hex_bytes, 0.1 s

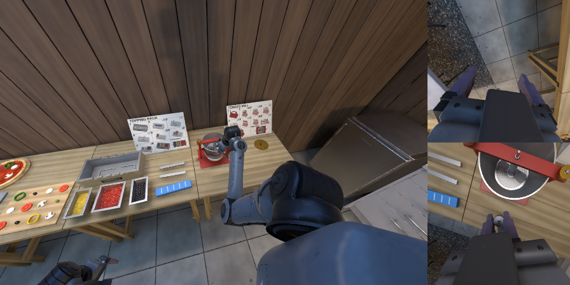R 49 698 562, -21 95 23, 73 0 68, 23. L -409 733 -22, 0 100 0, 28 0 96, 94. Base. Head -74 48. Camera 1748, 0 74 67, 100 0 0

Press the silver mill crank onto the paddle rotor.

8718307D7848803724FF5800800800800800800000800800800800800
